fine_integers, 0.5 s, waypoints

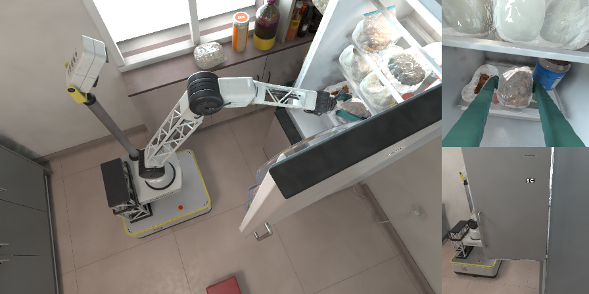R 1209 -182 1004, 79 0 -61, 1 -100 0, 133. Camera 269 -629 2206, 14 38 -92, 94 -35 -1
120944,-18196,100449,-28158,-81,-13875,13326

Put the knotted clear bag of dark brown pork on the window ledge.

108383,-18133,102297,-28084,-498,-13661,11849
